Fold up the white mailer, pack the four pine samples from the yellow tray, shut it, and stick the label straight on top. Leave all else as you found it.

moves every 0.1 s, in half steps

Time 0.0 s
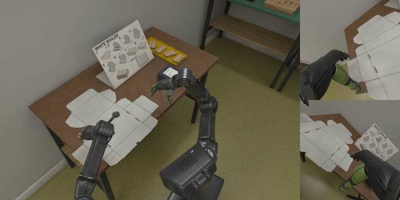C550 R514733454500600500414500552096t515488623i521606624m504606625r487607622l472604602e578746451 L432747397500600500586500449096t515512623i521394624m504394625r487393622l472396602e439721312

R501498496 L501498498
R501494496 L501494498
R501486498e500490500 L501486496e502488501
R499476497e503478499 L501476496e500478500
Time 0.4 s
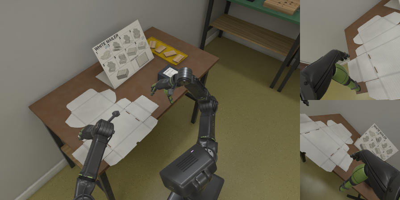C550 R514732454500600500414500552096t515488623i521606624m504606625r487607622l472604602e577745451 L432745398500600500586500449096t515512623i521394624m504394625r487393622l472396602e439720312

R500464496e504466500 L500466496e500468500
R501456496e500462500 L499458497e501462503
R501448498e493458502 L499448497e503456503
R501450498e496456500 L501450498e503454503
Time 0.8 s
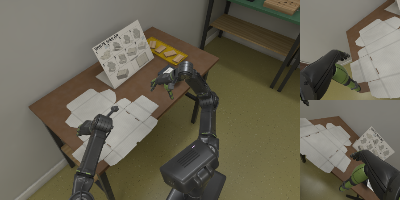C550 R514722454500600500414500552096t515488623i521606624m504606625r487607622l472604602e576736451 L432735398500600500586500449096t515512623i521394624m504394625r487393622l472396602e440711312

R501452496e503456499 L501454496e502456501
R501456496e503458499 L503456497e501458503
R501456496e503460499 L501454496e501458503
R501458496e503462499 L501460498e499460502
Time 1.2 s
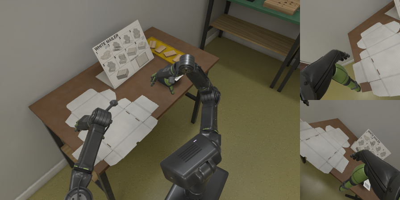C550 R514713454500600500414500552096t515488623i521606624m504606625r487607622l472604602e576727451 L432726398500600500586500449096t515512623i521394624m504394625r487393622l472396602e440702312

R501454498e503458499 L501456498e501458503
R501456498e502458501 L501456496e501458503
R501456496e502460501 L501456496e502458501
R501458496e502462501 L501460496e499462502
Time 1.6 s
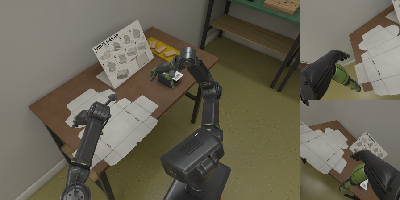C550 R514704454500600500414500552096t515488623i521606624m504606625r487607622l472604602e576718451 L432717398500600500586500449096t515512623i521394624m504394625r487393622l472396602e440693312

R501456496e502460501 L500456496e499460502
R500454496e502456501 L501454496e501456503
R500454496e502458501 L501454498e501456503
R501454496e502458501 L501454498e501456503
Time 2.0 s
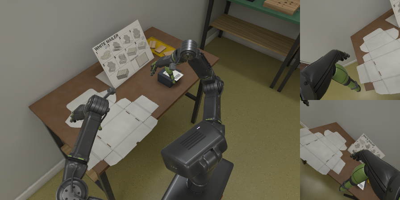C550 R514694454500600500414500552096t515488623i521606624m504606625r487607622l472604602e576708451 L432708398500600500586500449096t515512623i521394624m504394625r487393622l472396602e440684312

R501454496e503456499 L501454496e501456503
R501454496e502456501 L501454496e502456501
R501456496e500460500 L500456496e501458503
R501458496e502462501 L500460496e499462502
